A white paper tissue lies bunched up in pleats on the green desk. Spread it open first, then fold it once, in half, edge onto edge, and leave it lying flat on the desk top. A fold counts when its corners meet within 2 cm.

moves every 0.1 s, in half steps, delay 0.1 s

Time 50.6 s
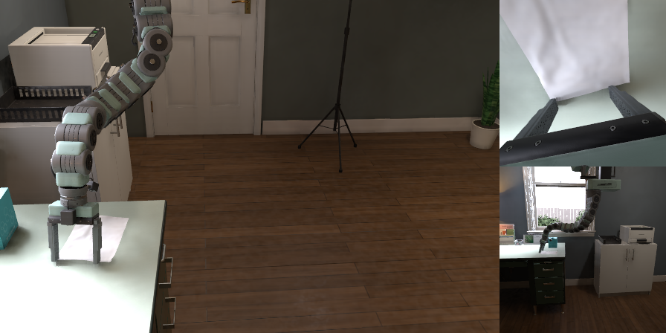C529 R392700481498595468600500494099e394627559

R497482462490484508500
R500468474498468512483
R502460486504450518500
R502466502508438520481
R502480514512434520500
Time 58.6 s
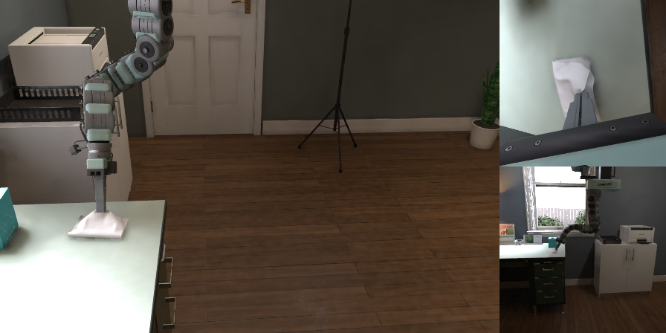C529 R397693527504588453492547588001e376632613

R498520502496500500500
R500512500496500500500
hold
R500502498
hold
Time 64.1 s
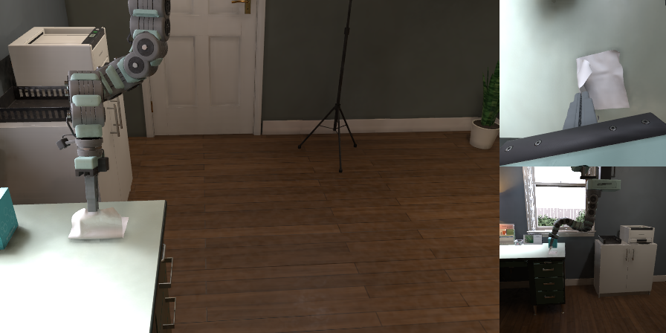C529 R397680509501595470497530595001e376621584

R505506436520500502500
R505518438520500502500
R503528444518500504500
R503534448516500504500
R501538452512500504500
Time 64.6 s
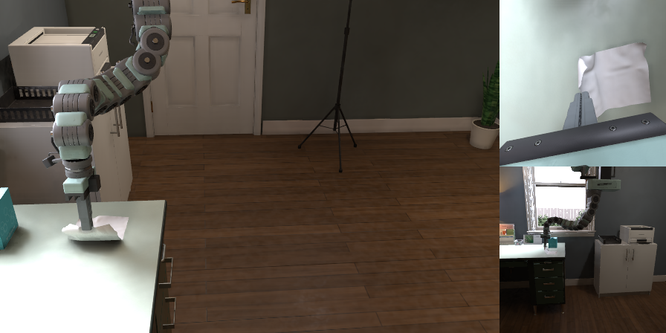C529 R398684493502599488497512599001e390617558

R499540462510500504500
R500538470508500504500
R500538474506500504500
R500536478506500506500
R500530484504500504500
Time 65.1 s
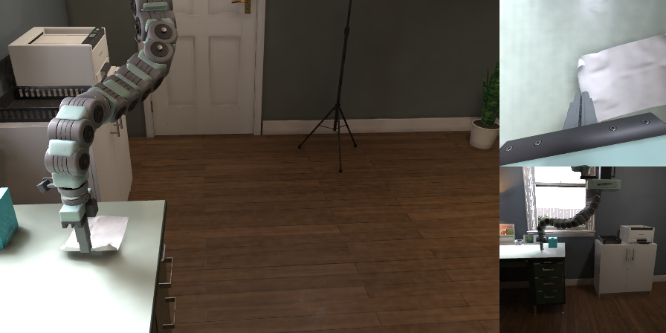C529 R399694484502600498498502600001e407613540

R498518488502500504500
hold
R498502498500498502500
hold
hold
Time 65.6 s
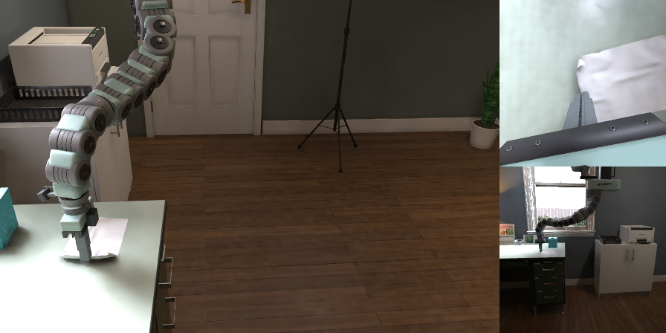C529 R398698482500600500497500600001e412610534

hold
hold
R500500500500500500515
hold
hold
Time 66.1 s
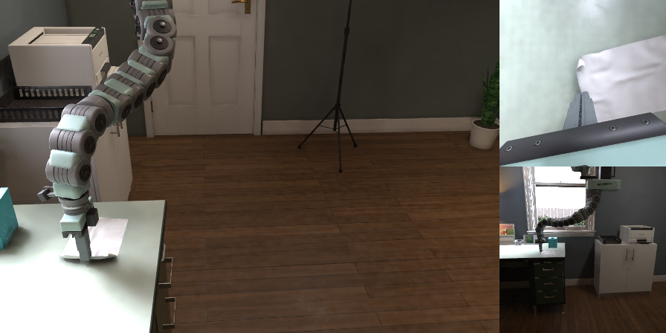C529 R398698482500600500497500600001e412611534

hold
hold
hold
R500500500500500500511
R500488500500502500500
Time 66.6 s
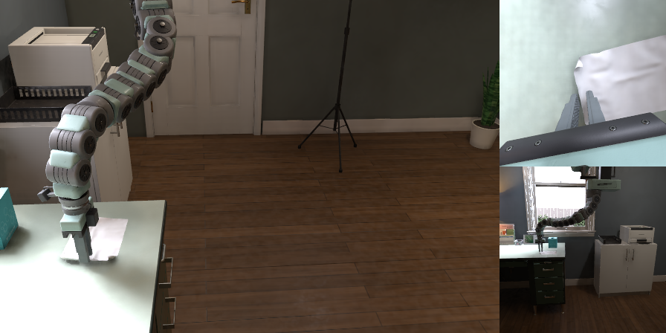C529 R398698482500600500497500600021e412611534

R500470500500502500516e502482502
R500462502500514500500e502478506
R500466506498530498518e502478512
R500480516498548498500
R500490522498562498517
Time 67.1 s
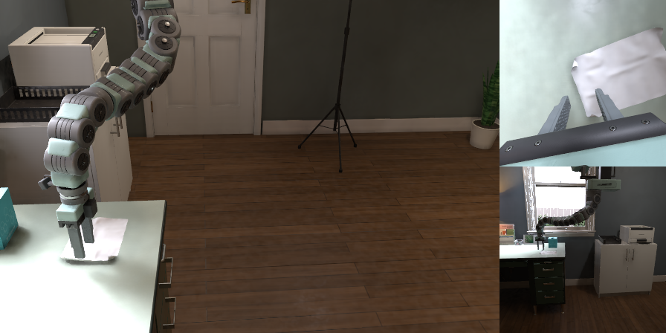C529 R398691483501600498512501599054e412607536

R500496524498570496500
R498496522498570496517
R500498518500554498500
R502498510500532500500
R494498504500520500500e512474492
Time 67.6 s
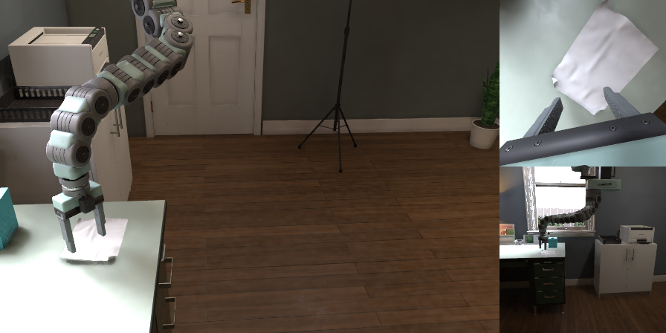C529 R398690488502600496563502578080e417600540

R492500504500518500500e514456480
R500498504500514500500e516446474
R506498510502514500500
R504498508500514500500
R498500506500514500500
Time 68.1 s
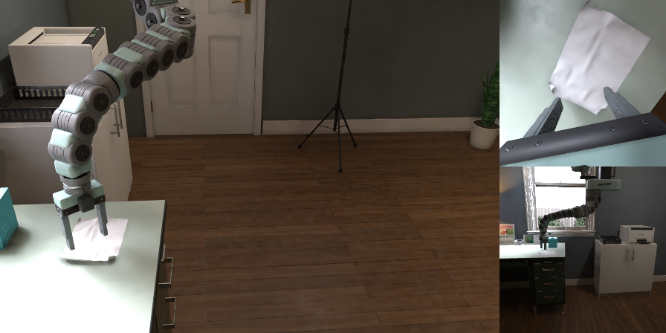C529 R398690490502600495574502567080e421591536

R502496502500514500500
R498498508500522500513e478440478
R500500512500536498500e462428477
R500494510498544496500e450432487
R502496518498552496525e448448497
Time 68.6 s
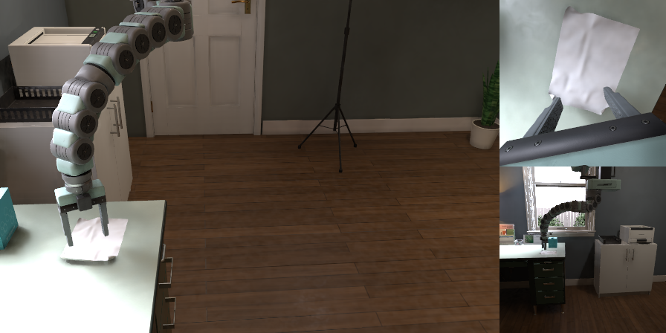C529 R398690492501600494587502548083e417580533

R500496522498560496500e448458505
R500496518498556496513e454470505
R498498510500540496500e470484500
R496500504500520498500e484494500
hold
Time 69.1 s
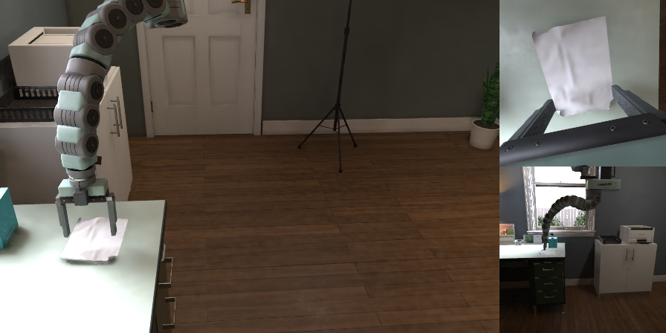C529 R398689495500600492600500508110e407571533

hold
hold
hold
hold
hold
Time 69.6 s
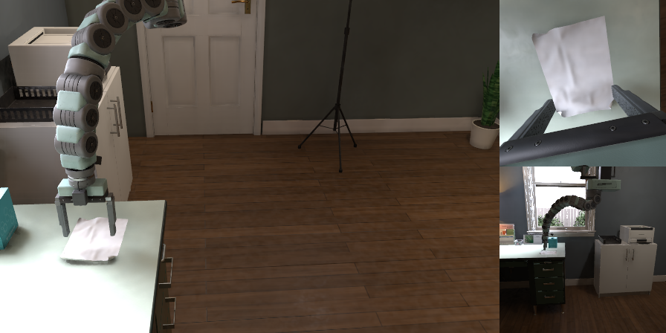C529 R398689496500600492600500507110e406571533

hold
hold
hold
hold
R498510496502502500500
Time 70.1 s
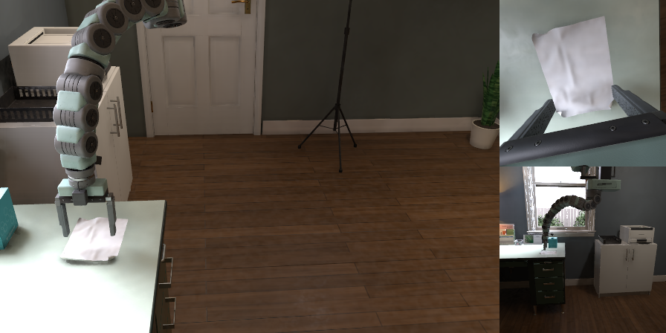C529 R398689496500600492600500507110e406571533

R498520494504502500500e508520476
R498528492508502500500e520530474
R502532490508504500500e528540478
R500526490e524542486
R502516494502502500500e516530494
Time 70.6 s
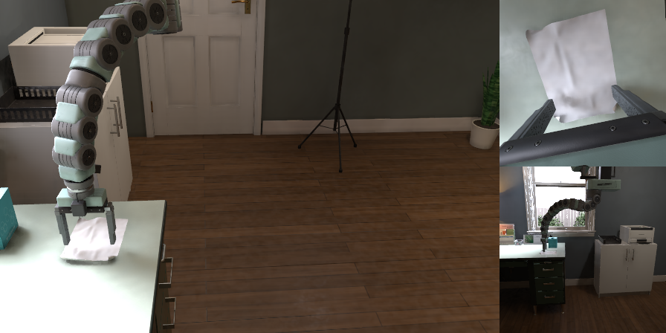C529 R398695494501600497600500504110e409577528

R502508494
hold
hold
R500500502
hold
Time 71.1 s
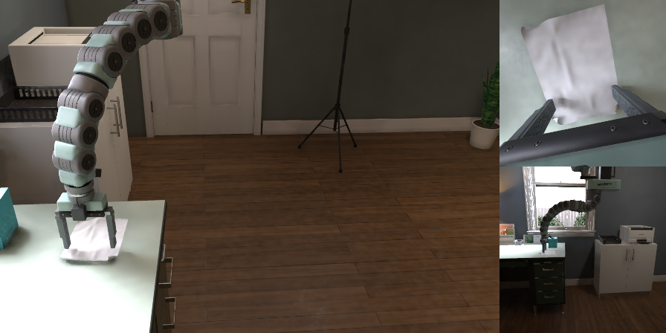C529 R398697493501600498600499504110e411581527

R498504496
R498510490
R500514484
R502516480
R502512472
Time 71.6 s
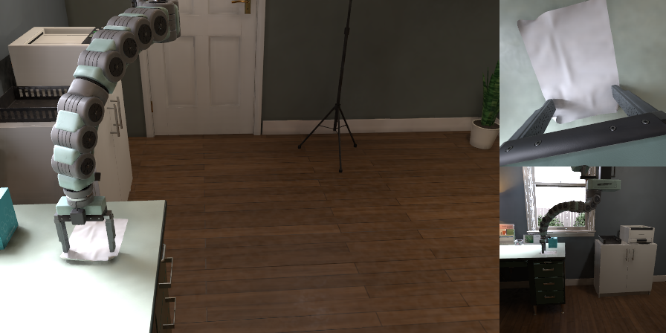C529 R398699491500600498600500504110e412583526

R501506464
R499502464
R501502466496500500500
R501500460492500500500
R501502464494500500500
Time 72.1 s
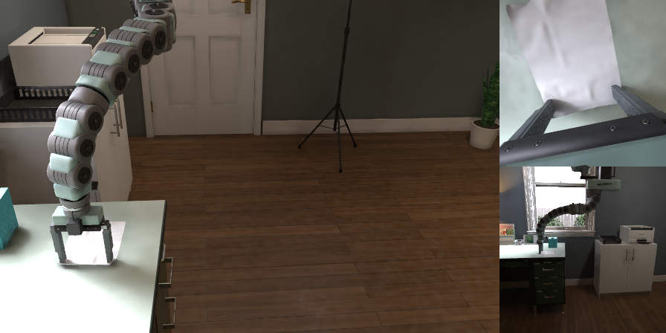C529 R398700481501600497600500504110e413590523

R501500464494500500500
R501496464492500500500
R501488464490500500500
R502478470490500500500
R502474476492500500500
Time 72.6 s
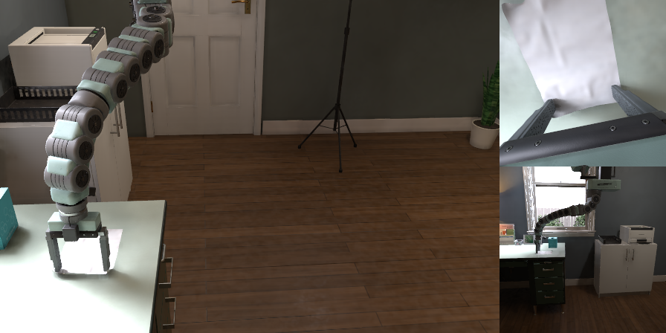C529 R399699472501600491600500504110e413594523

R502476484492500500500
R500482490
hold
R498500500
hold
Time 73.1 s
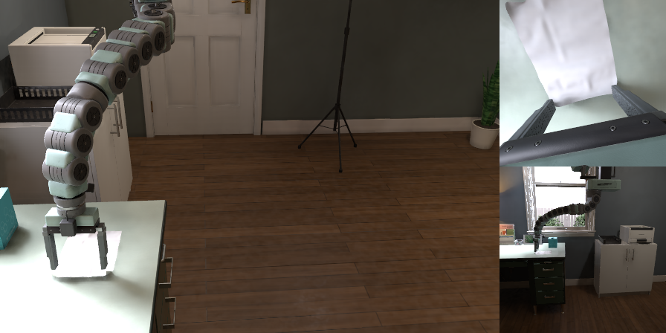C529 R399694469500599486600500504110e414589522

hold
hold
hold
Re508518510
Re512530518
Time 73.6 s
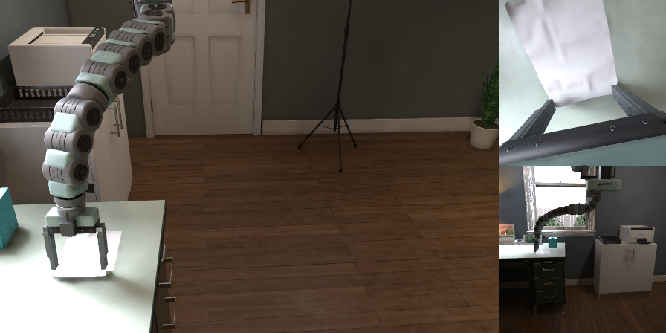C529 R399694469500599486600500504110e414589522

Re512542522
R498500498e506542524
Re500544524
Re494544524
Re486548522
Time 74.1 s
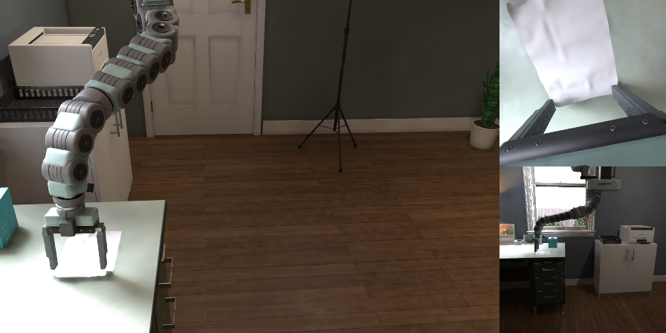C529 R399694469500599487600500504110e415599527

Re480546520
Re478542518
Re478536514
Re480528510
R500502500500500498500e480524508
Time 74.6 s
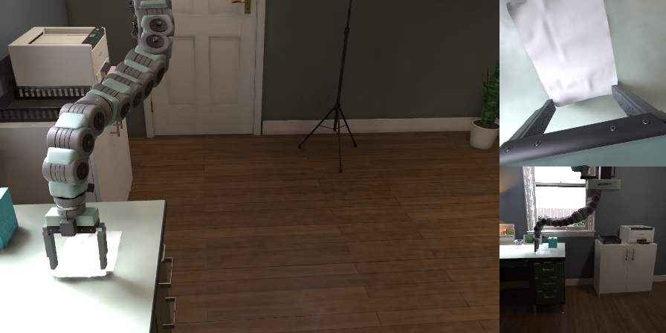C529 R399694469500599486600501504110e411610532

Re482522506
hold
Re490514504
hold
hold
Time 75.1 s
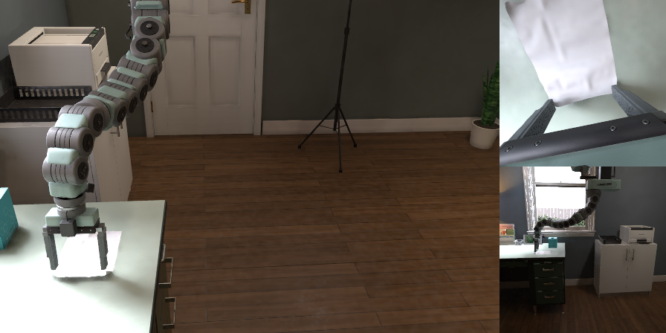C529 R399694469501599486600500504110e408615533

hold
hold
hold
hold
R500498528502494500500
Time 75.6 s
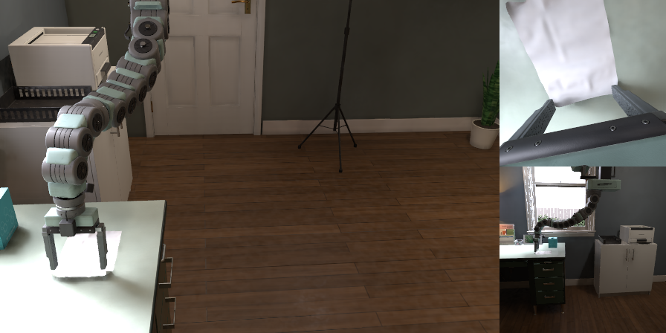C529 R399694469501599486600500504110e407615533

R501496558506490500500
R495500586508492502500
R495502594510496500500
R496506602512498500500
R494508602514498500500
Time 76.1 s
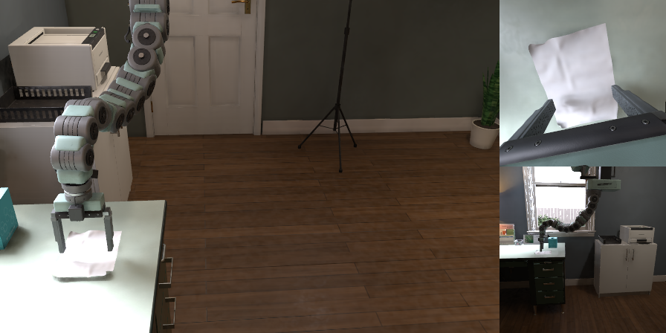C529 R399694488501600492600500509110e403624546

R493512588512500500500e473522552
R493516570510500500500e467510545
R491522552508500500500e468504532
R491520536506500500500e474500522
R486514526e478500518
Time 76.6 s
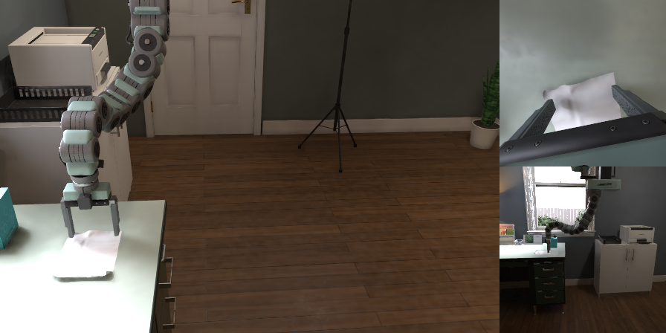C529 R397697506500600498600500510110e395630561

R482508520e478500516
R482506516e480498514
R484504512e482496512
R490506508e488498508
R494508502e492498504
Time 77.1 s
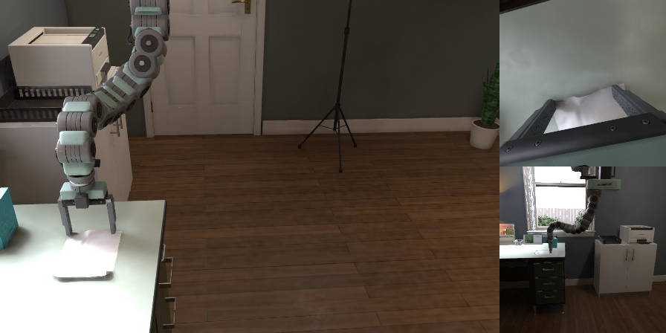C529 R393700511500600500600500510110e390630565

R498508500e496496500
R502504498e498494500
hold
hold
hold
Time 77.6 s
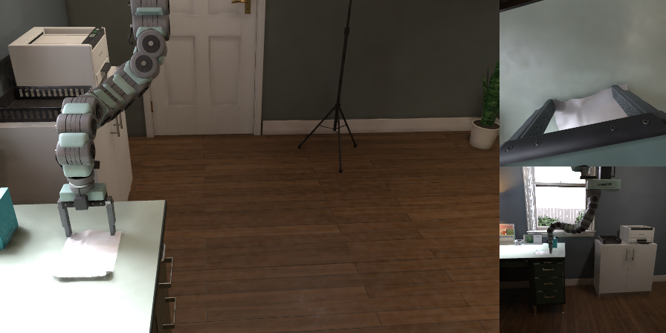C529 R393701511500600500600500510110e389629566

R498502514e490498510
R496502530e478494526
R495502542e473492534
R497502546e469490542
R497500548e469488542
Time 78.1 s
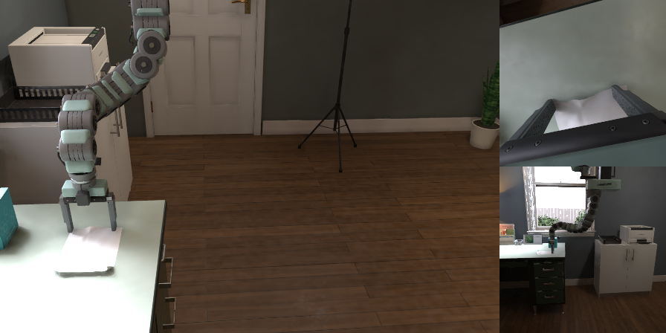C529 R392701517500600500600500510110e385628571

R497500546
R497496536
R498488522
R500474502496500498500
R504460484492500498500
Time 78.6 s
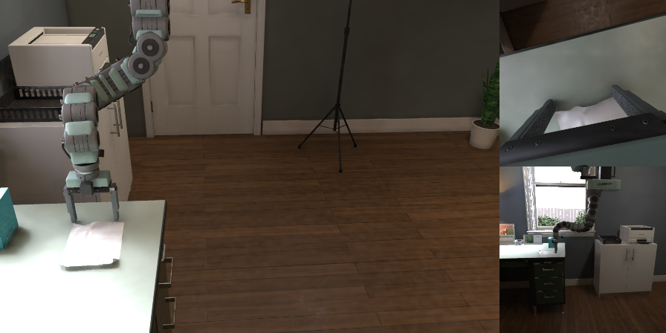C529 R392699527500600499600500510110e379626580

R507460458490500498500
R513470434492500498500
R515482416492500498500
R517490408492500500500e537484437
R517492406492500500500e541480435
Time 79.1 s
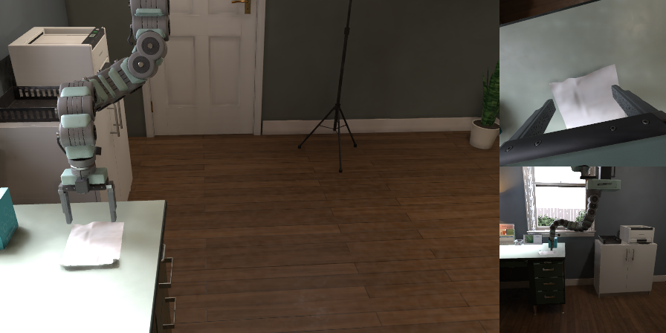C529 R394692512502600491600499510110e381623573

R517492410492500500500
R511494430
R507494450494500502500
R502500476
hold
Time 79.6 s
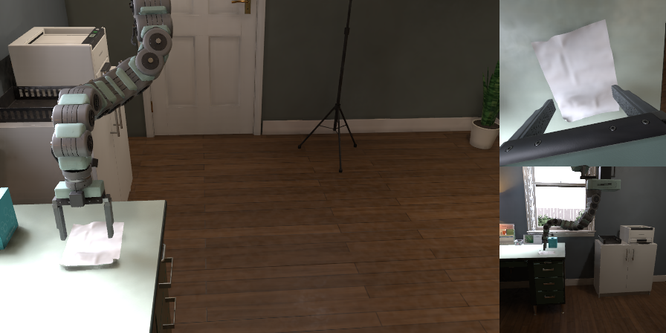C529 R397690493502599487600499510110e391619558

hold
hold
R498500498498482502460
R496500494498464506460
R494502494498450508460
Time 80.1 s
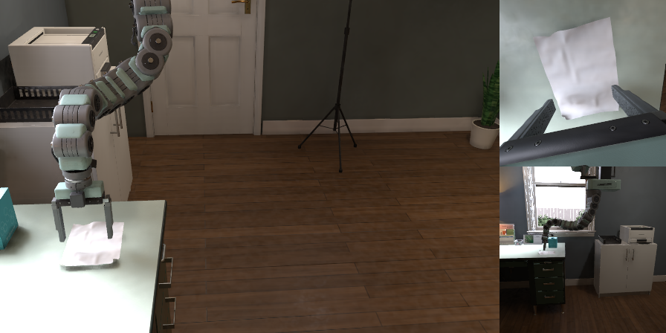C529 R397690493502599486598501518110e392619558

R494502492500442508500
R490504492500438508460
R492502490498438508460
R490504494498438508460
R490504496498438508460
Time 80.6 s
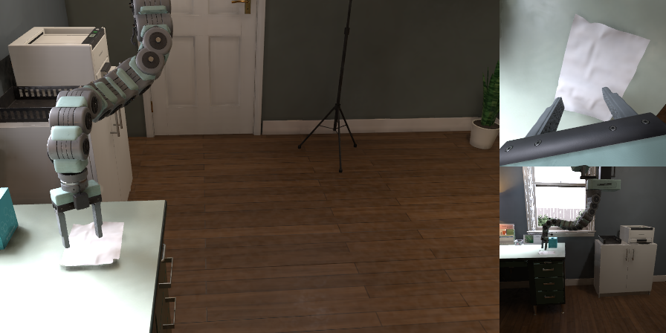C529 R395691490502599486575508566071e392619556

R490504494498438508460
R490504494498438510460
R492504492498438510460
R494502490498438508461
R492502490498440508500
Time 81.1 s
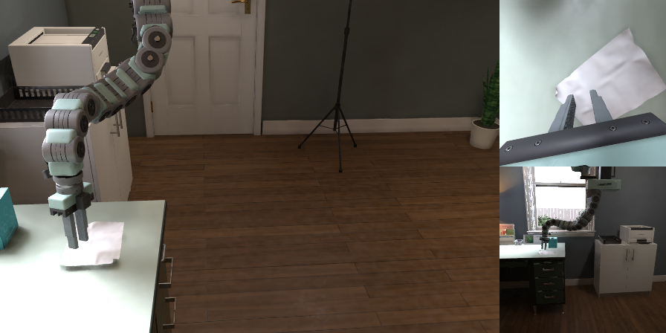C529 R392692489502599486526513596026e393620554

R492504488498444508500
R490512486502456506500
R490520482506472504500
R490524476508486504500
R492524474508496504500
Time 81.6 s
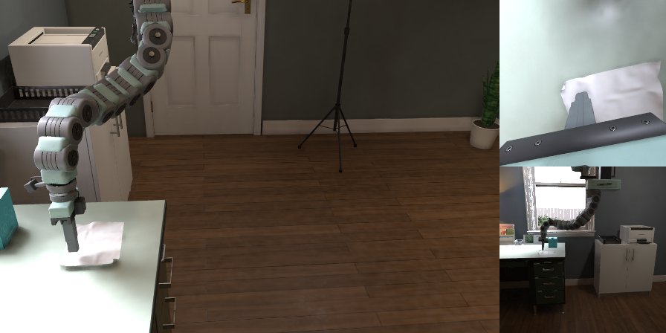C529 R390696485503599490487510599000e396619548

R490516474508500504500
R490510472
R488504472504502502500
R488504474
R492502474502500500500
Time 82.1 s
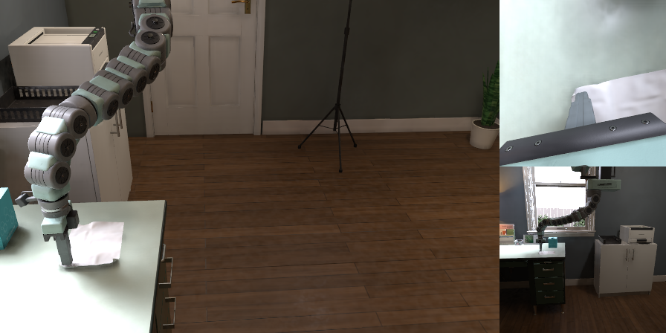C529 R387700478502600496486504599000e404608531

R490504480502500502500
R490502484
R496506492
R500508500
R498504498
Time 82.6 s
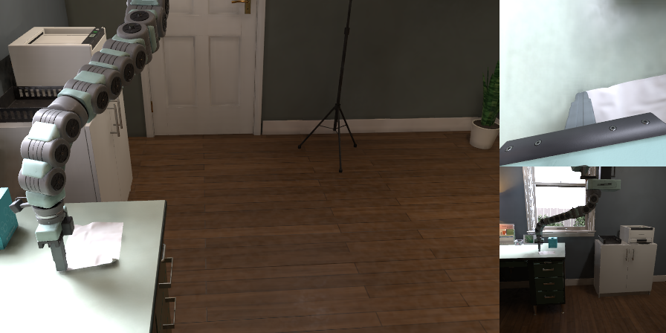C529 R385701474501600497486503599000e400603524

hold
hold
R502502500
hold
hold
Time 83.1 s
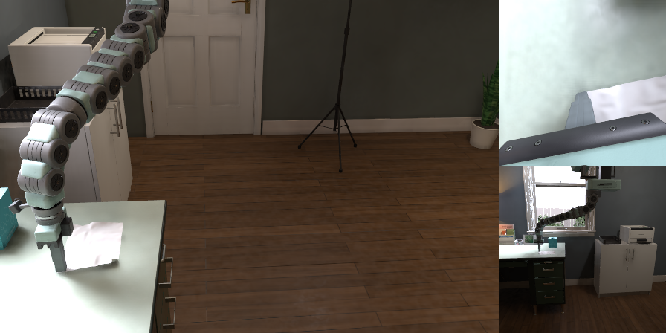C529 R385701474501600496486504599000e399603524

R504494502
R508486504
R516478508498500500500
R520476514496498500500e544486515
R528478518496498500500e548474519
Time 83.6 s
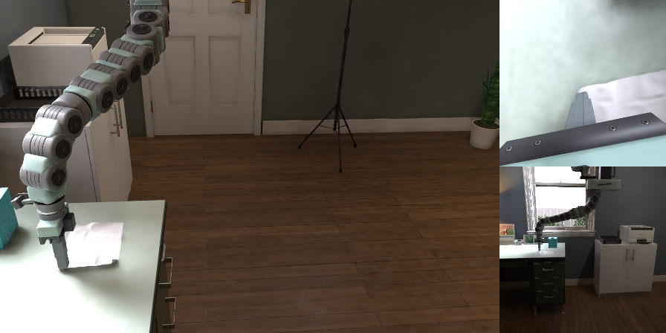C529 R387698475501600495486505599000e403602526

R542484521496500500500
R560488527496500500500
R575496533496500500500
R575500533e566460517
R564508525
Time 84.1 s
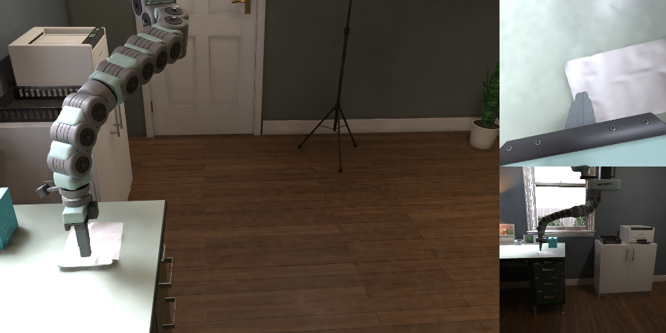C529 R399695481502600490486510599000e418593531

R554516513504500502500
R538518499506500502500
R530516490508500500500
R524510482506500500500e506514476
R522506480504500502500
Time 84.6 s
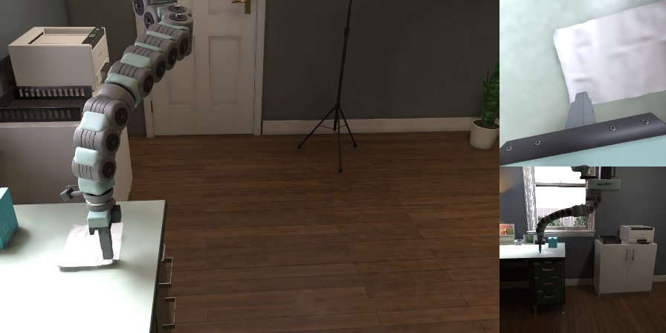C529 R412698483501600493486507599000e428593531

R522504480
R520508486502500500500
R512508488
R506508492
R502510502
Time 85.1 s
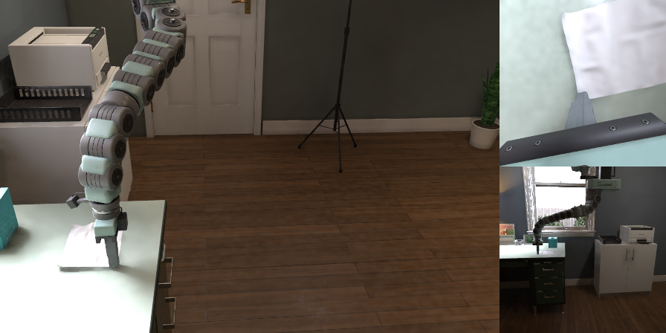C529 R417700478500600496486504599000e429597527

R500508502
R500504500
hold
hold
R500502502502500500500
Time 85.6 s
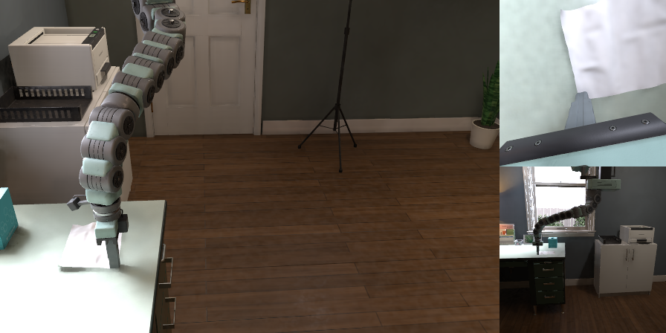C529 R418701478501600496486504599000e429599527

hold
hold
R500500500
R498494500498500500500
R498484502496500500514
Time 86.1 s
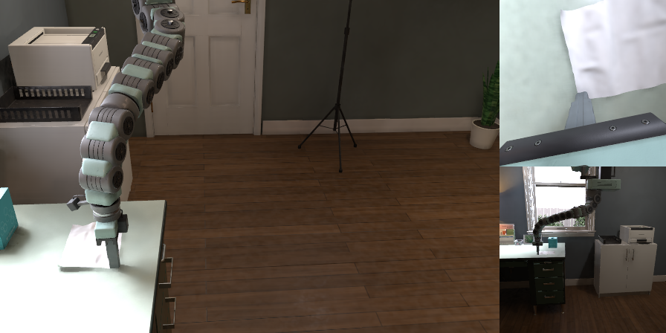C529 R417701478501600497486503599000e429599527

R496470504494500498509
R490462504492500498511
R490464502492500498500
R494476506496500500500e498464506
R498488502498500500500e498476500
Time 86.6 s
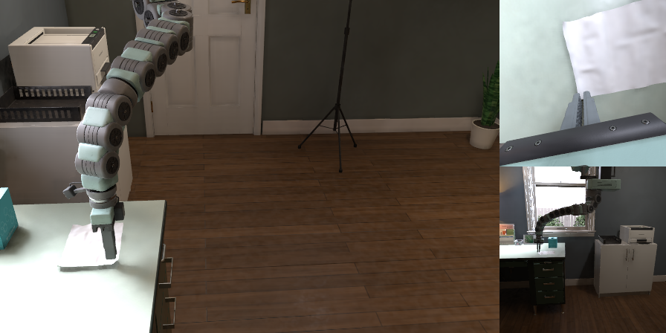C529 R416694480502600491486509599007e430589529

R500496502
hold
hold
hold
hold
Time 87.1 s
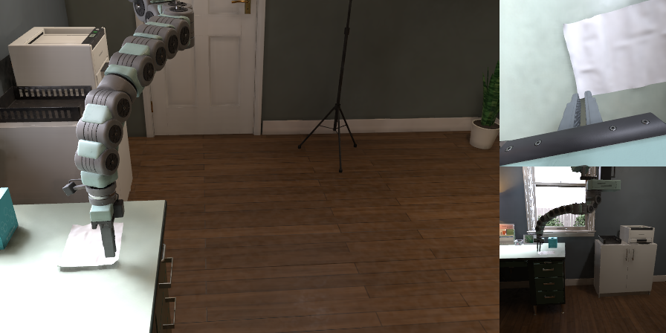C529 R415692480502599490486510598011e429586529

hold
hold
hold
hold
hold
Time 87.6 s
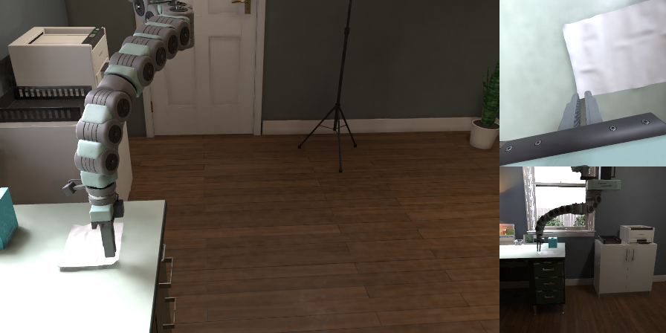C529 R415692480502599490486510599011e429586529

hold
hold
R498500500
R498500498
Re507604560
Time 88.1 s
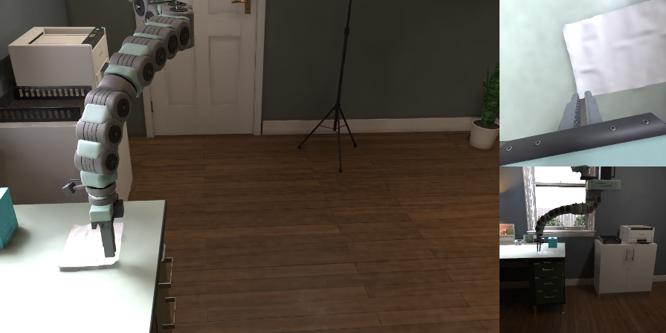C529 R415692480502599490486510599011e429586529

Re507606560
Re491630574
R506498502498496502500e481620570
Re473594556
Re471572542
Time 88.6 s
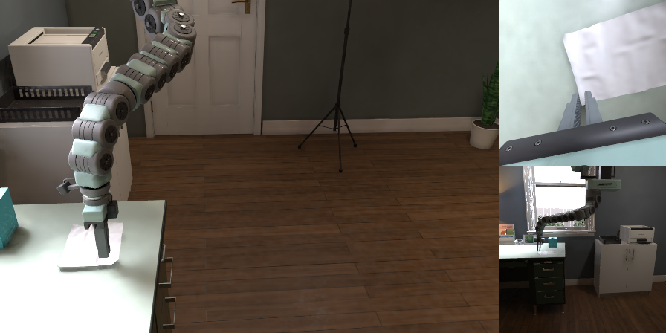C529 R412692479501599490490510599011e428598535

R518506510
hold
hold
hold
R492500512500500500505
